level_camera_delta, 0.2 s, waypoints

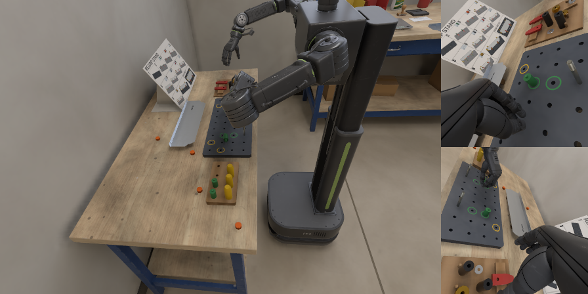R 9 557 1294, 0 100 0, -66 0 -75, 81, tips 13 -10 103, 18 89 104, 3 90 105, -11 90 102, -24 88 86. L -17 652 959, -1 100 -4, 68 -2 -74, 0, tips 13 -32 105, 21 -45 106, 5 -46 105, -8 -34 53, -18 -33 47. Base. Camera 1593, -8 68 73, 99 11 0

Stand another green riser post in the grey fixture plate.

R500500500t500500500i500500500l500500500 L489505462480469509534t500517500i500483499m500482500r500500501l500500501 B500500500
